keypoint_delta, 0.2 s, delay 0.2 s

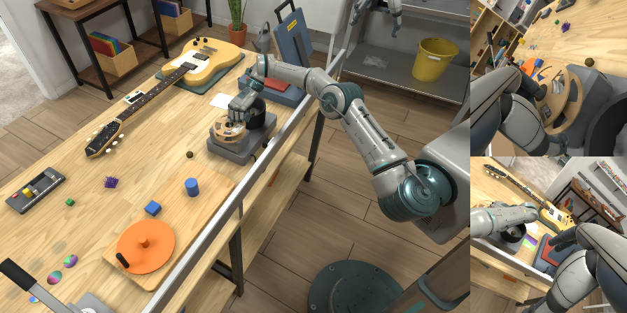R 358 404 807, 0 100 0, -78 0 63, 93, tips 15 -10 122, 24 103 119, 6 105 123, -8 32 79, -18 32 70. L -16 767 838, 0 98 -19, 83 11 55, 33, tips 15 -12 122, 15 -83 123, 6 -36 87, -8 -31 78, -18 -33 71. Camera 1782, -3 75 66, 100 4 0

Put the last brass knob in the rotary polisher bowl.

R500500500t500500500i500500500m500500500r500500500l500500500 L500500500493499496506501505t500496500i500507500m500500500r500500500l500500500
